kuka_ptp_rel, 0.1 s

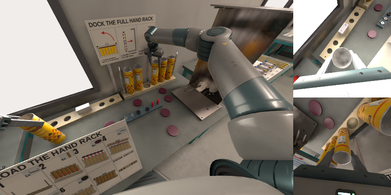R joints 101 20 -109 58 -95 78 -103, 849 -240 214, 30 -23 -93, 61 79 0, 62. L joints 128 96 -122 128 -92 71 6, 471 464 201, 39 -20 -90, -45 -89 0, 62. Torso joints 701. Base. Camera 133 -14 625, 66 -14 -73, -21 -98 0

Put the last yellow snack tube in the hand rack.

R: PTP_REL {A1 -0.01, A2 -0.06, A3 0.00, A4 -0.09, A5 0.02, A6 0.03, A7 -0.05}
R: GRIP(52.7)
L: PTP_REL {A1 0.48, A2 -0.15, A3 0.73, A4 0.00, A5 0.73, A6 0.94, A7 0.13}
L: GRIP(52.6)
